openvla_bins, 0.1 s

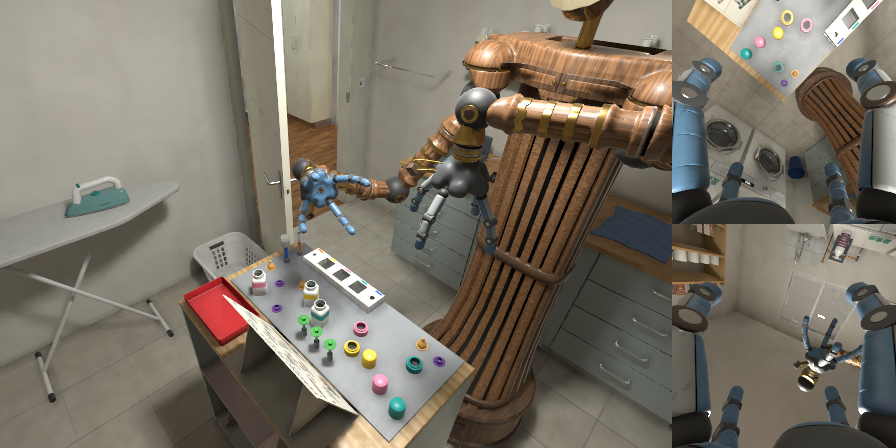R -5 -52 1076, 37 47 -80, 81 -59 2, 195, tips 0 -110 179, 110 0 179, 0 109 179, -110 0 179. L 275 3 913, -2 82 57, -64 -45 62, 195, tips 0 110 179, 110 0 179, 0 -110 179, -110 0 179. Base. Camera 1058, 2 -82 -57

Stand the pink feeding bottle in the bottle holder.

136 146 123 137 110 142 255 128 128 128 128 128 128 128 128 128 128 128 128 128 128 128 128 128 128 255 128 128 128 128 128 128 128 128 128 128 128 128 128 128 128
